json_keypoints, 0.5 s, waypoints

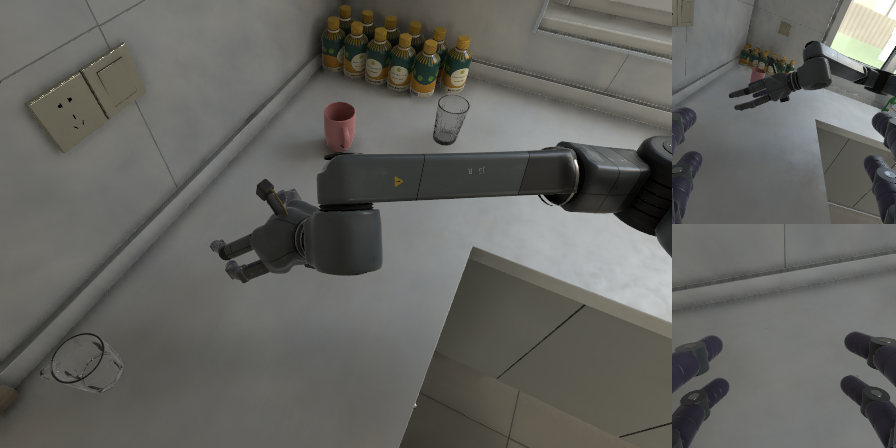R 735 -334 132, 75 -18 -63, -23 -97 0, 108, tips 22 -63 176, 22 63 176, -22 63 176, -22 -63 176. L 614 89 320, 2 -98 -21, -95 -8 30, 151, tips 22 88 176, 22 -88 176, -22 -88 176, -22 88 176. Camera 429 -50 686, 27 -53 -80, -89 -46 0
{"right": {"points": [644.5, -312.5, 207.9, 749.5, -271.6, 131.9, 720.4, -395.7, 131.9], "thumb": [21.8, -63.2, 176.0], "index": [22.1, 63.5, 176.2], "middle": [-22.1, 63.5, 176.0], "ring": [-22.1, -63.2, 176.2]}, "left": {"points": [612.4, 205.9, 345.5, 532.9, 81.8, 345.6, 695.6, 95.7, 293.8], "thumb": [22.1, 87.6, 175.9], "index": [22.1, -87.7, 175.8], "middle": [-22.1, -87.7, 175.8], "ring": [-22.1, 87.7, 175.8]}}

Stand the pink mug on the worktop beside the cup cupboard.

{"right": {"points": [616.3, -487.7, 208.9, 730.8, -467.4, 135.3, 673.1, -589.6, 135.8], "thumb": [21.8, -67.1, 176.0], "index": [22.1, 67.4, 176.3], "middle": [-22.1, 67.4, 176.0], "ring": [-22.1, -66.9, 176.2]}, "left": {"points": [612.3, 205.9, 345.6, 532.8, 81.7, 345.7, 695.5, 95.7, 293.9]}}
